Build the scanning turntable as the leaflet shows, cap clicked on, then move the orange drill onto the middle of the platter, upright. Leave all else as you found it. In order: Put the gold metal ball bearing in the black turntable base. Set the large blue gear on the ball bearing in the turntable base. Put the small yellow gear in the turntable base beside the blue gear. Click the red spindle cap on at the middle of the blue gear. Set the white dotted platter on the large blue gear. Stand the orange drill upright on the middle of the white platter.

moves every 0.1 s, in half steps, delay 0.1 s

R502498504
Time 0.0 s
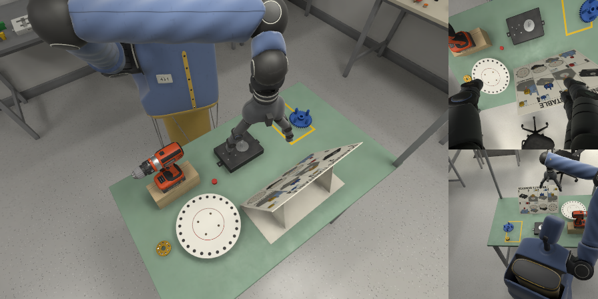C556 R518655362500600500597500524152t500408677i515590678m485590678e409570383

E510501
E535504
R502498502 E569508
E597511
E610512
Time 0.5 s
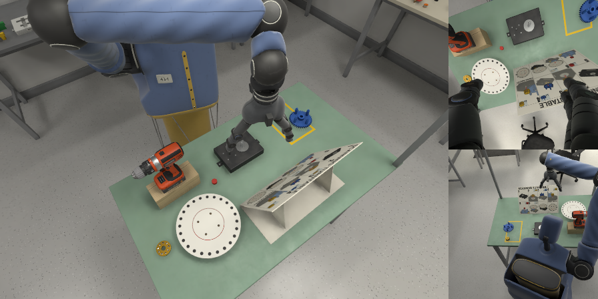C556 R518655362500600501597500524152t500408677i515590678m485590678e409570383

E603511
E578508
hold
hold
hold
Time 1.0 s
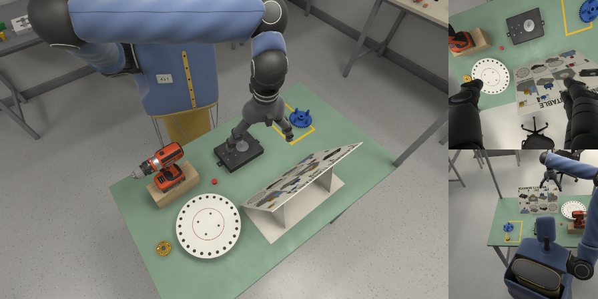C556 R518655362500600501597500524152t500408677i515590678m485590678e409570383

hold
hold
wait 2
B499502500
B495507500
B489515500
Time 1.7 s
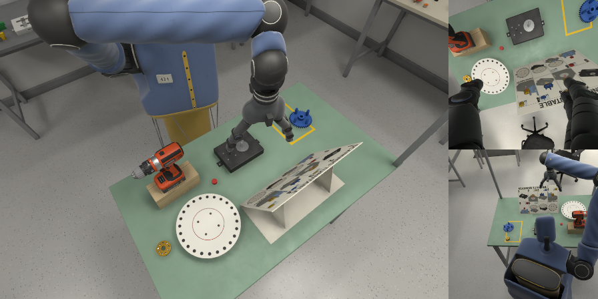C556 R518655362500600501597500524152t500408677i515590678m485590678e410570384

B484524500
B478532500
B473539500
B470544500
B467549499
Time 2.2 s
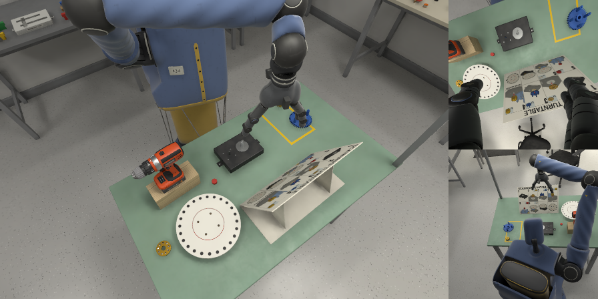C556 R536655383500600500597500524152t500408677i515590678m485590678e426570401

B464552499
B462555500
B462556500
B463554500
B465551500
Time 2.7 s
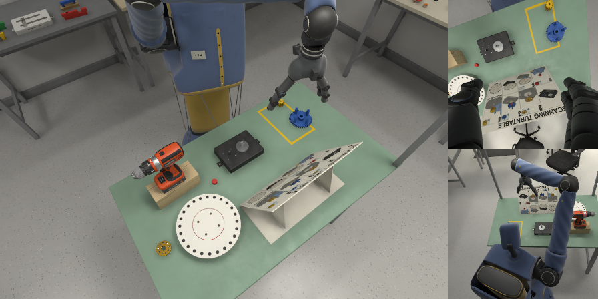C556 R557655407500600500597500524152t500408677i515590678m485590678e449570428

B468547500
B471542500
B475536500
B480529500
B486521500
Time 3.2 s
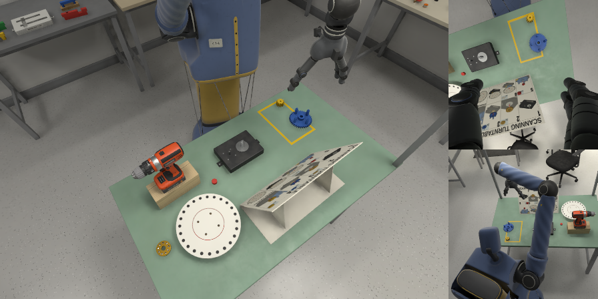C556 R575655426500600500597500524152t500408677i515590678m485590678e466570447

B492512500
hold
hold
hold
hold
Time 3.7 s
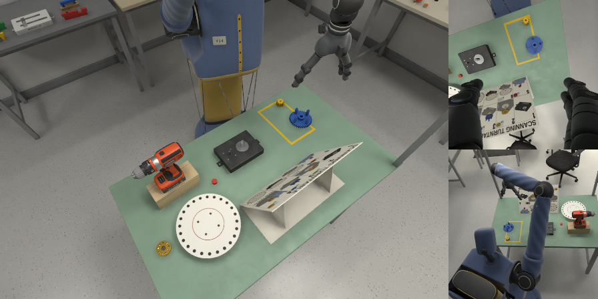C556 R577655428500600501597500524152t500408677i515590678m485590678e469570450

hold
hold
hold
hold
hold
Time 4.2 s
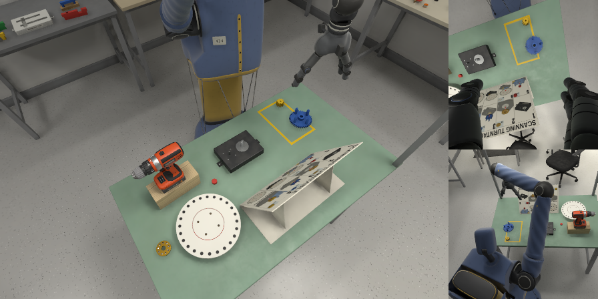C556 R577655428500600501597500524152t500408677i515590678m485590678e469570450

hold
hold
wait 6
R482508487e485488506
R462518468500502500500e464474515
R442524454500506500500e451470519
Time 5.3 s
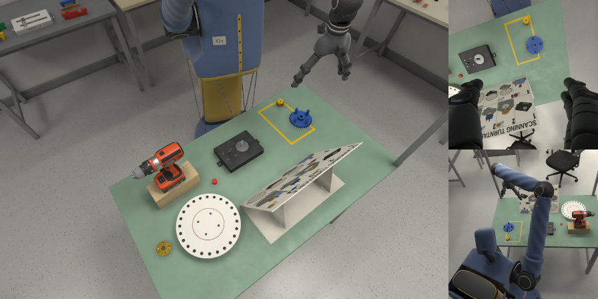C556 R574656426500600500597500523152t500408677i515590678m485590678e465567452

R431528445498510499500e445470519
R424532439498512499500e442482507
R423534436500512500500t500504500i500496500m500496500e442504483
R425538434500512500500t500512500i500488500m500488500e442520467
R425538434498512499500e440524466
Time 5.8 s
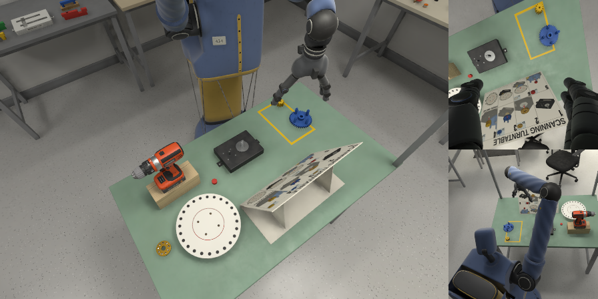C556 R552667407500600501599500513150t500413677i515585679m485585679e449564451

R424536439498512499500t500510499i500489499m500489499e443526468
R425534440500512500500t500508499i500490499m500490499e449526470
R425532440499512502500t500507500i500489500m500489500e452524473
R422532440499512502500t500506500i500488500m500488500e450524476
R424532442499512502500t500506500i500487500m500487500e452526476
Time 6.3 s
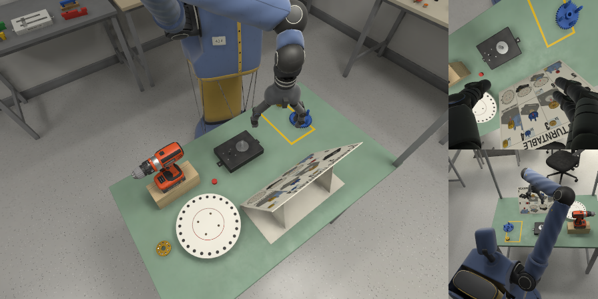C556 R533676391501600501600499502121t500426677i515569678m485569678e433571444

R427532441497512500500t500507500i500488500m500488500e457528477
R427532441497512500500t500508500i500488500m500488500e457528480
R425532443500512500500t500508500i500488500m500488500e460528479
R424534442500512500500t500509500i500488497m500488497e463528479
R426536438499512502500t500509500i500488492m500488492
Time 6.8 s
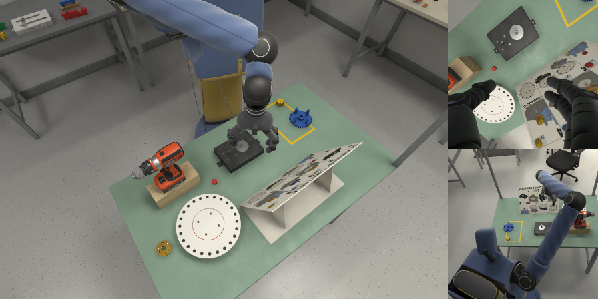C556 R511686374502600501600499491092t500437677i515551678m485551678e420578439

R428534437497512500500t500510500i500488487m500488487
R429534435497512500500t500510500i500495493m500495493
R425538437499512502500t500510498i500496493m500496493e463554466
R424540439499512502500t500512490i500498495m500498495e463558466
R426540438499512502500t500512486e472548474
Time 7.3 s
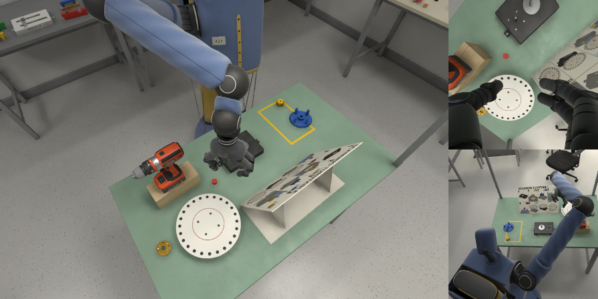C556 R488698354502600501598499478061t500454674i515537665m485537665e410589432

R429536438497512500500t500510492i500499500m500499500e483538480
R431534439497512500500t500508500i500494498m500494498
R431536442499512502500t500499502i500500499m500500499
R431538442499512502500t500500496i500501500m500501500
R429540441497512500500t500502496i500499499m500498499e480560471
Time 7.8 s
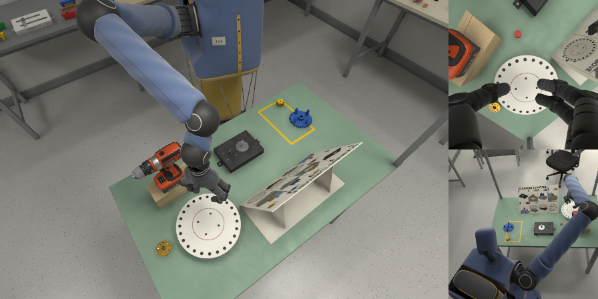C556 R470708338502600501595499468048t500463667i515534662m485534662e405599427

R427540441497512500500t500499497i500502501m500502501e479562472
R424542442497512500500t500499498i500501500m500501500
R427542441497512500500t500498498
R430542444499512502500
R431546445499512502500
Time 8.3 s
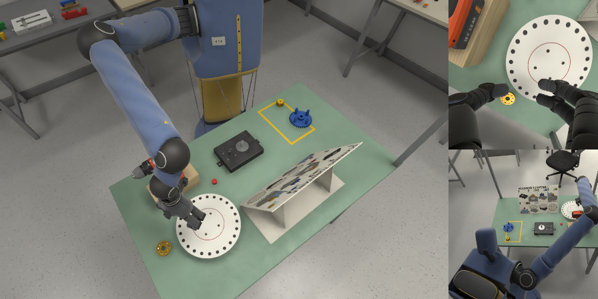C556 R449720321502600500590498457051t500463661i515536662m485536662e402613421

R433550446497512500500e504574470
R436556449497512500500
R445560457497510500500
R466550472
R485534487
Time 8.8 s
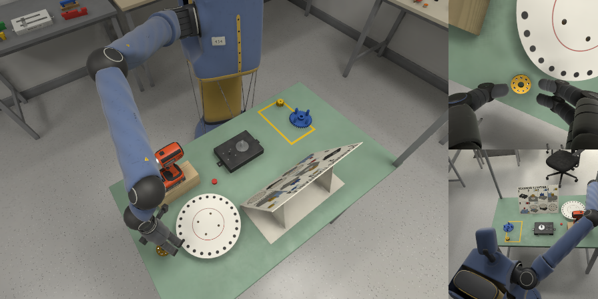C556 R432736307503600500586498448051t500463661i515536662m485536662e403629414

R495514496
R502502501
hold
hold
hold
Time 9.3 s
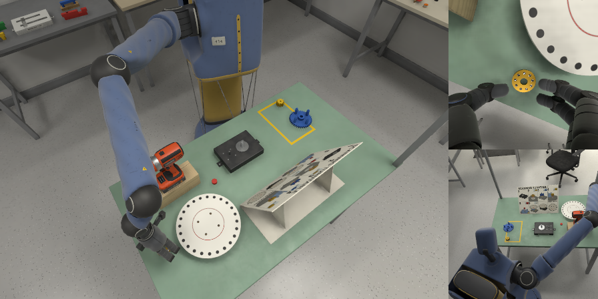C556 R430740305502600499586497448051t500463661i515536662m485536662e403631414

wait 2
R503494505
R504492508
hold
R500496503
hold
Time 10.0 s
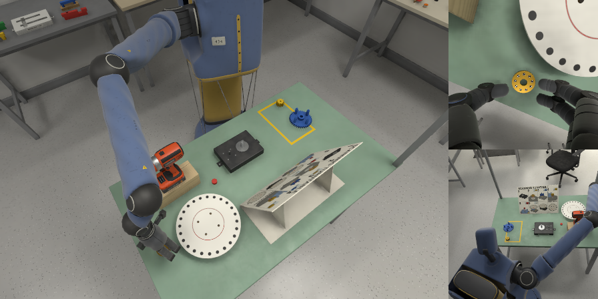C556 R431739306502600499586497448051t500463661i515536662m485536662e403630414

hold
R502516501
R502534501
R502538501e506550487
R500530503
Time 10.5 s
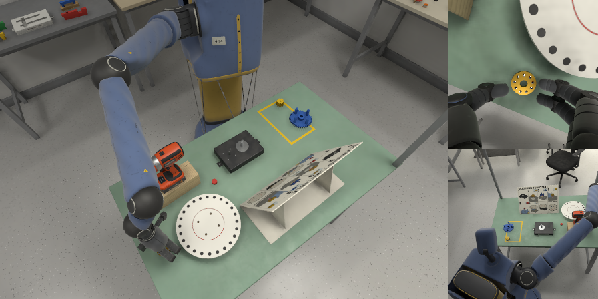C556 R431746305502600499586498449051t500463661i515536662m485536662e403636413

R499526504
R502518504
R502510504
hold
hold
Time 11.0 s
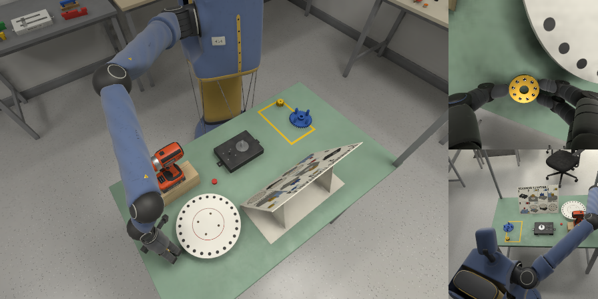C556 R431750305502600499586498448051t500463660i515536662m485536662e402639412

Rt500505499m500495498
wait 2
Rt500501500i500497500m500499500
Rt500508498i500491498m500494499
Rt500514495i500486496m500489496
Rt500516495i500486496m500488496
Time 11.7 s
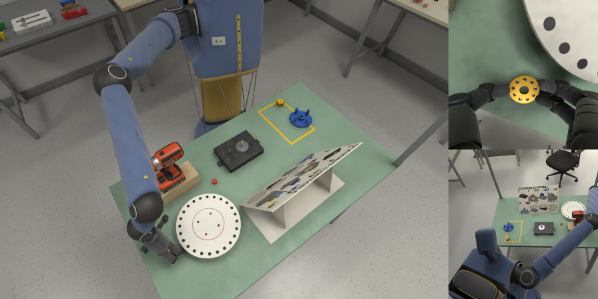C556 R431750305502600499586497448044t500467659i515534661m485532661e402639412

Rt500517493i500484494m500486494
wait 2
R500498503
R500488503
R500474503
R502456504
R502452504
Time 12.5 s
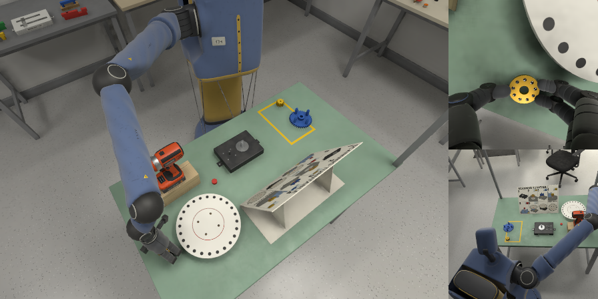C556 R431746305502600499586497448044t500467658i515534660m485532660e401636413

R503460505
R503476503
hold
R502496501
hold
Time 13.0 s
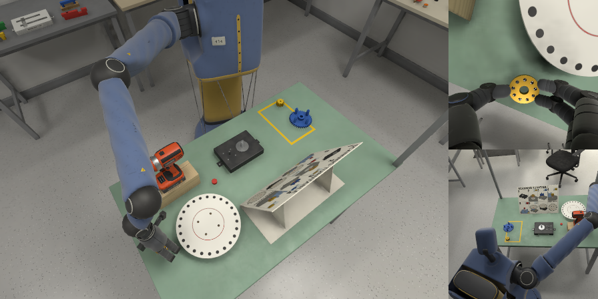C556 R431741305502600499586497449044t500467658i515534660m485532660e402634413

hold
hold
R514472512
R530450520500496500500
R551442535500482500500e513462506
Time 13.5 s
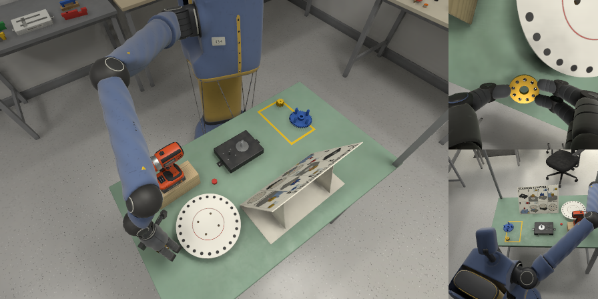C556 R435734308502600499587497451044t500467658i515534660m485532660e402631414

R571448549502470501500e514456512
R580456557502464501500
R581464562502462501500
R581470565501462498500
R579472568501464498500e505472509
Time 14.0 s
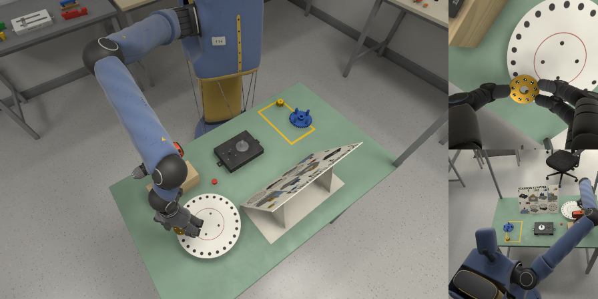C556 R455725322502600499598498480044t500467658i515534660m485532660e401618419

R576478571503464500500e511472509
R576480574501462498500e509474508
R573482574501462498500
R569480576501464498500
R568482581503464500500
